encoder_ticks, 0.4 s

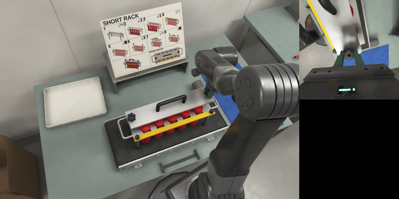R joints 25 22 100 0 58 89, 393 -227 286, 0 0 -100, 92 -40 0, 30. Torso joints 467. Base. Camera 96 255 1082, 43 -26 -87, -50 -86 1
2330,2302,3183,2045,2707,3059,30,467,0,0,2048

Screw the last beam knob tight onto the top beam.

2334,2301,3179,2054,2713,3140,21,467,0,0,2048
